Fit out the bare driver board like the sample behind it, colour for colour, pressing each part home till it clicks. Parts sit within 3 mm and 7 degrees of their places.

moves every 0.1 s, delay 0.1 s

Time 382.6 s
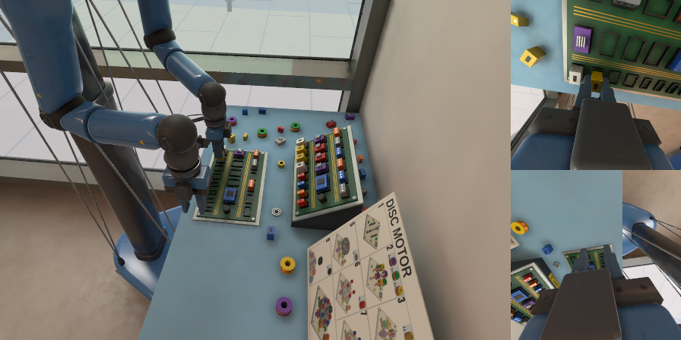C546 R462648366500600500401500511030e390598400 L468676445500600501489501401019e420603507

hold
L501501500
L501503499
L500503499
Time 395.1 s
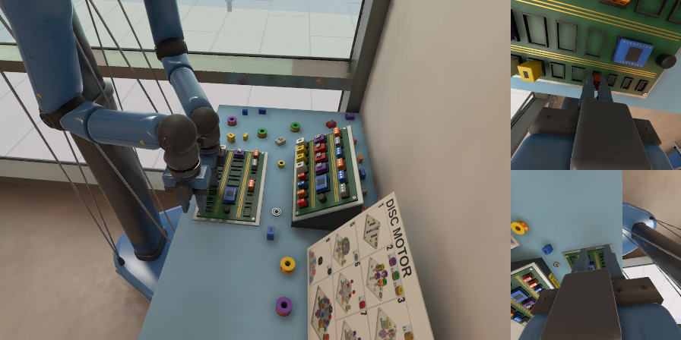C546 R462648366500600500401500511030e390598400 L465679417500600500490500401011e433604489

L500502500
L501503500
hold
L501502499
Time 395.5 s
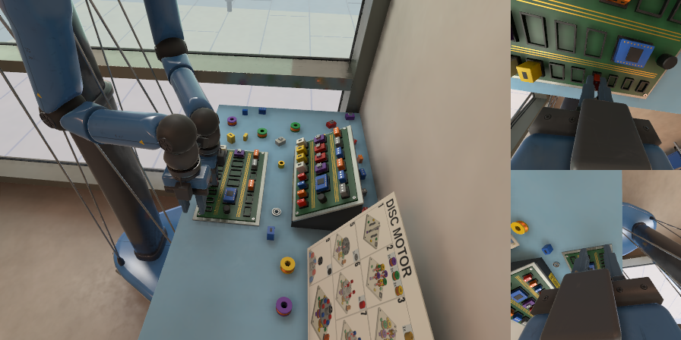C546 R462648366500600500401500511030e390598400 L465680417500600500490500401011e433604489

hold
hold
L501503499
L501504499
L500505500
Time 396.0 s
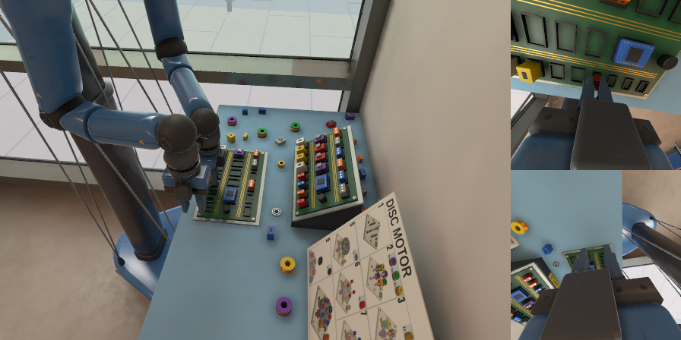C546 R462648366500600500401500511030e390598400 L465680417500600500490500401011e433604489

L500505500
L500505500
L500505500
L500505499
